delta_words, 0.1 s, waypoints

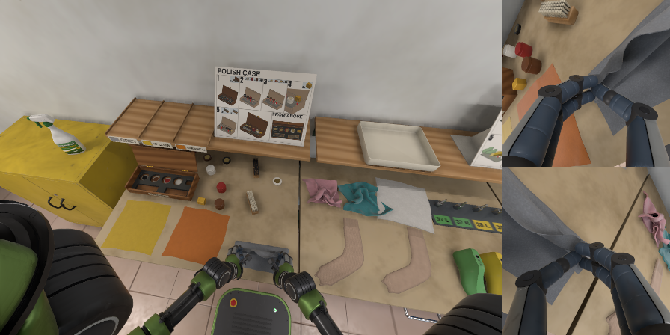R 137 938 211, 11 66 74, 68 -60 43, 0, tips 0 -15 143, 12 -5 143, -12 -4 144. L -57 939 240, 10 66 74, 52 60 -61, 0, tips 0 16 143, 12 6 143, -12 6 143. Base. Camera 1811, 0 80 60, 100 0 0

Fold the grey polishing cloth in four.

R left 4 down 21 near 24 tipaway 8 ccw 1 tipright 2t500519491i500487492m500485491 L left 4 down 25 near 24 tipaway 9 cw 1t500482492i500512492m500513492 B500499500
